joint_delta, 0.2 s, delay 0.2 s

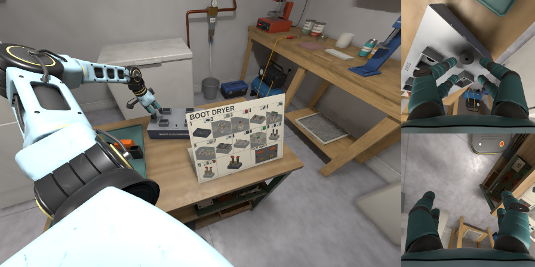R joints -11 132 25 119 -49 79 129, 382 -259 314, 0 0 -100, 0 100 0, 112, tips 19 -66 131, 19 66 131, -19 66 131, -19 -66 131. L joints 3 107 -37 80 -56 49 58, 390 628 112, 25 -2 -97, 8 100 0, 39, tips 19 27 131, 19 -28 131, -19 -27 131, -19 27 131. Torso joints 703. Base. Head 42 48. Camera 111 54 601, 49 45 -75, 67 -74 0

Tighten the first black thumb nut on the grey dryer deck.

L436552513541487434763501t500501500i500500500m500500500r500500500 B500500500
